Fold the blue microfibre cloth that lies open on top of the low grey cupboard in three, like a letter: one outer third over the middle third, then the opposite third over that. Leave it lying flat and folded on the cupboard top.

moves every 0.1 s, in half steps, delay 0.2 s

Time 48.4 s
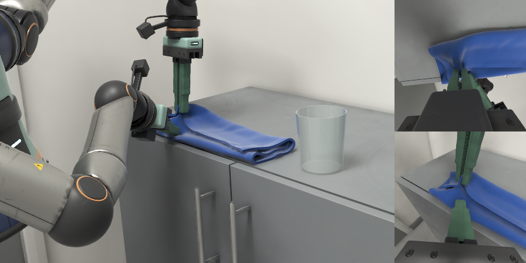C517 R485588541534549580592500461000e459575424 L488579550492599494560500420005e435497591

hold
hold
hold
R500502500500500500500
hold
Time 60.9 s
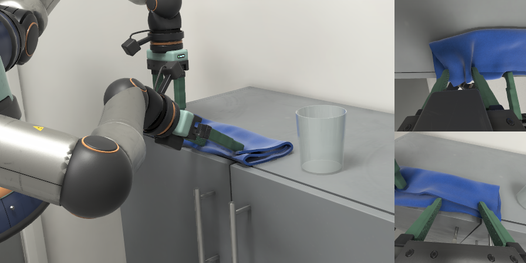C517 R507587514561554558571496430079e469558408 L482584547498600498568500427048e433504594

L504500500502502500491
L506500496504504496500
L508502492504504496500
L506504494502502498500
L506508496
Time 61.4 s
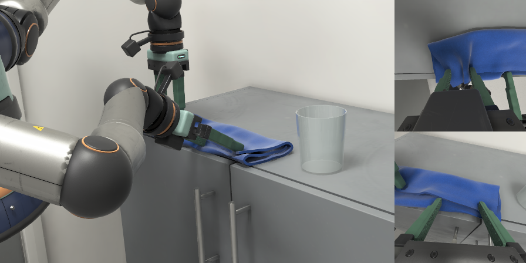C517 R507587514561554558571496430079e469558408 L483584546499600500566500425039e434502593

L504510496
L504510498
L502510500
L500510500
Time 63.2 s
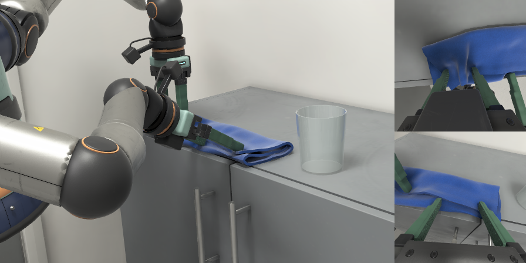C517 R507587514561554558571496430079e469558408 L484587549501600499553499415062e433505595

L500504516500520500500
L498504508502510500500
L498504504
hold
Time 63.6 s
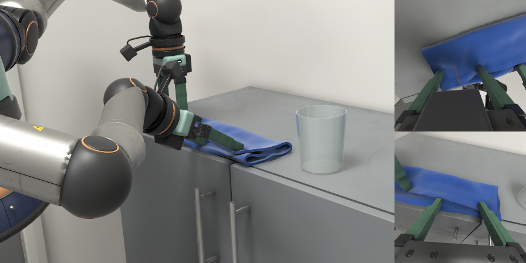C517 R507587514561554558571496430079e469558408 L484587552501600499542499409076e430509597

hold
L498502504494502500500
R500504500 L496500504488502498500
L494502506492502498500
L492504508e484526510
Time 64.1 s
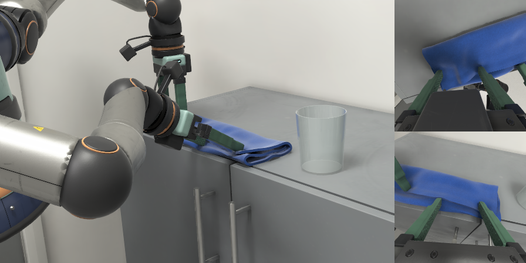C517 R507587514561554558571496430079e469558408 L483586552502600495541495409076e427513599

L490504510
R502504500 L492504508
hold
hold
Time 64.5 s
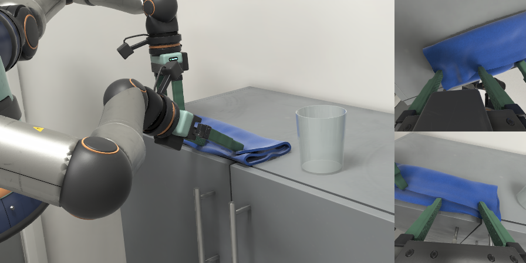C517 R507587514561554558571496430079e469558408 L482586554503600494541494409076e424516600

R506504504 L502506506498504502500
R512504508 L506506510498508502500
R520504512 L512504514500510502500
R524504514 L514506514500512500500
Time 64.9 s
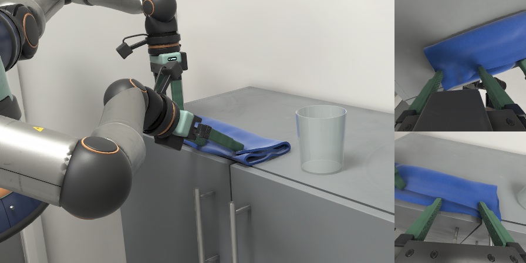C517 R508587515561554558571496430079e469558409 L483586555502600494538493408076e424516601

R524504512 L516506514500514500500
R520504512 L514504514500512500500
R514504508 L508506510
hold
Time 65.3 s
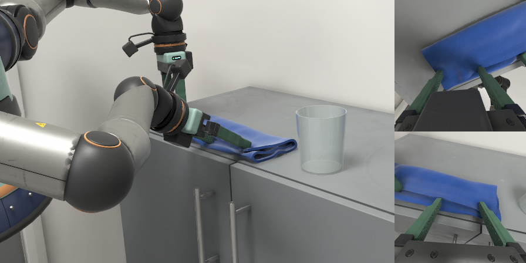C517 R511587517560554558571496430079e469557412 L485586557501600494530494405076e426518601

L502506502500502500500
hold
hold
R500492496500500502500 L500492500498498502500
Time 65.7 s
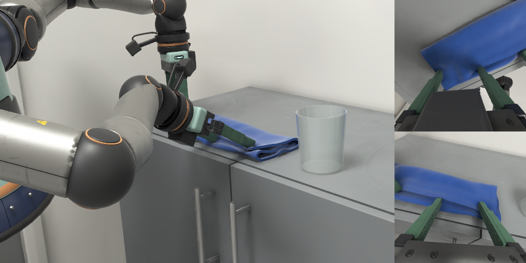C517 R512587518560554558571496430079e469557413 L486586558501600494528494404076e426518601

R496476492500500504500 L498474502500496504500
R488450480500498506500 L490444506500492508500
R480426468500494508500 L478418510500486512500
R476420456496492508500e510440454 L464412516498480516500
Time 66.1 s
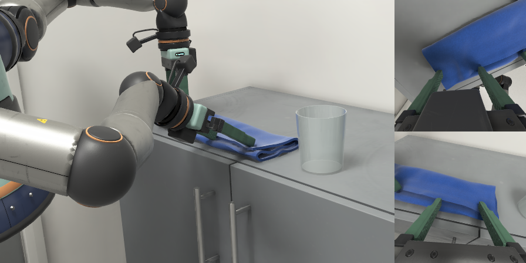C517 R511584517559555559571498430079e470554410 L486582558499600494531495405077e426515600

R474424448492494508500e508434452 L450420524496474518500
R476434442492494506500 L440432528494472520500
R478442440494494506500 L436444528494474520500
R484454448494494506500 L444458524496480516500
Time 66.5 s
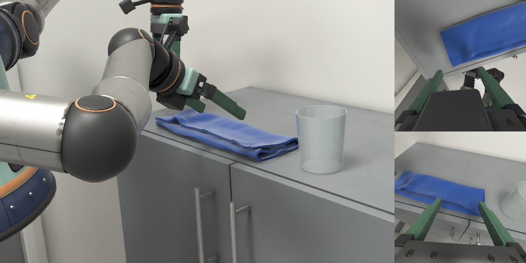C517 R506566507553560559575500433079e471542400 L477564562489599490547496412077e418512600

R488466462 L456470520498486512500
R494482480498498502500 L476484512498492508500
hold
hold
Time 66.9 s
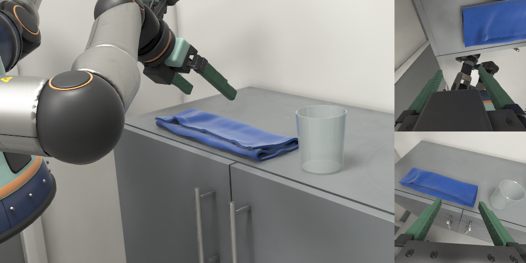C517 R503557496549564559577500436079e470536392 L466555567481597485559499419077e410507599

hold
hold
hold
hold
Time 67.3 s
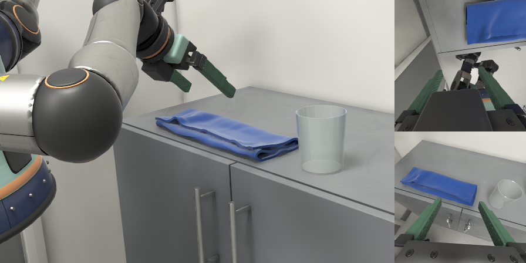C517 R503557496549564559577500436079e470536392 L465555567480597485560499420077e410507599

hold
hold
hold
hold
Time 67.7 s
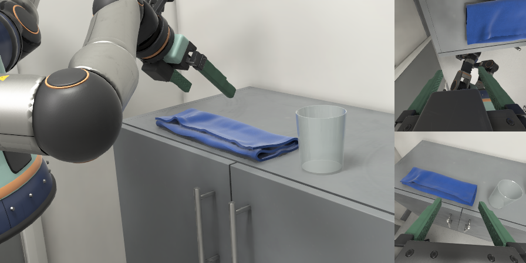C517 R503557496549564559577500436079e470536392 L465555567480597485560499420077e410507599

hold
hold
hold
hold
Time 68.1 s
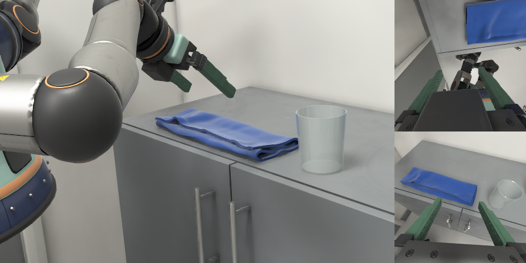C517 R503557496549564559577500436079e470536392 L465555567480597485560499420077e410507599

done
